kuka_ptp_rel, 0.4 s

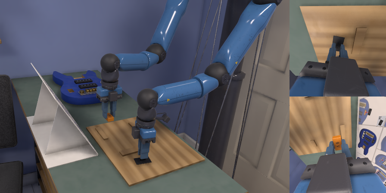R joints -12 26 74 0 -100 -67, 582 -107 109, 0 1 -100, 98 -19 0, 25. L joints -10 27 60 0 -87 -11, 586 124 44, 0 0 -100, -37 -93 0, 16. Torso joints 819. Base. Camera 1193 750 652, -63 -67 -40, -75 66 7

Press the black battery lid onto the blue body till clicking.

R: PTP_REL {A1 0.01, A2 -0.04, A3 0.08, A4 0.00, A5 -0.02, A6 -0.01}
R: GRIP(12.8)
L: PTP_REL {A1 0.03, A2 0.59, A3 -3.76, A4 -0.01, A5 3.19, A6 -0.03}
